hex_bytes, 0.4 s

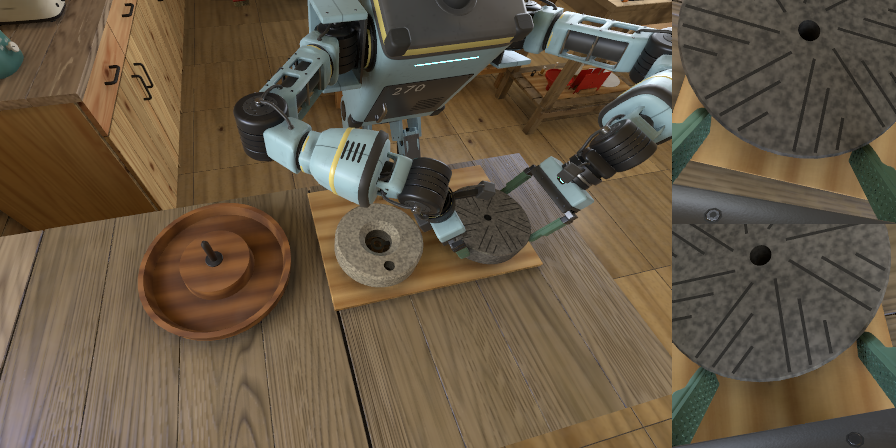R 259 566 359, 51 85 16, 27 1 -96, 110. L 418 567 402, -51 85 -13, -26 -1 96, 110. Base. Camera 634, 3 84 54, 100 -3 0

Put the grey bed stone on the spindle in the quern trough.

8677FF76C80080080000086980476D800800800000800800800
